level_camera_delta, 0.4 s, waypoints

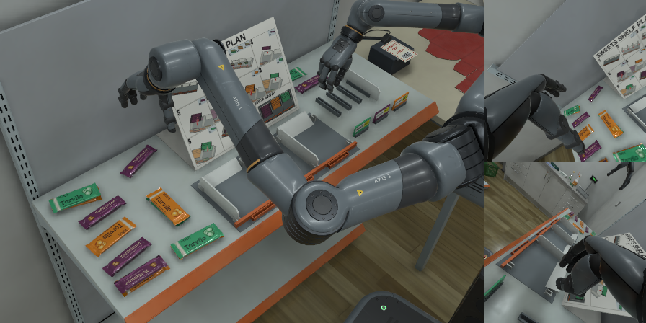R 298 1034 1291, -6 100 -5, -71 -8 -70, 21, tips 17 28 123, 25 66 125, 6 65 125, -13 40 66. L -158 796 889, -1 100 1, 66 1 -75, 96, tips 17 13 122, 29 -106 123, 6 -107 125, -18 -107 121. Base. Camera 1194, 2 73 69, 100 -3 0

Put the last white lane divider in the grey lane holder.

R577548611501502498501t500500500i500500500r500500499 L500500500500500500500t500500500 B500500500
